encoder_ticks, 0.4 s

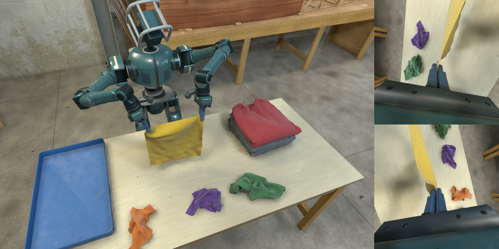R joints 93 39 -68 89 -90 88 -39, 552 -147 1171, 31 32 -90, 95 -7 30, 2. L joints 126 29 -116 85 -68 71 -41, 555 126 1165, 29 -11 -95, -96 0 -30, 2. Torso joints 437. Base. Camera 1319 -226 1938, -67 24 -70, 34 94 0
3110,2497,1274,3062,1029,3049,1608,2,3479,2374,731,3017,1279,2853,1584,2,437,0,0,2048

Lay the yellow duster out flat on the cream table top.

3090,2456,1248,2978,962,2995,1530,0,3422,2338,726,2935,1231,2797,1547,5,437,0,0,2048
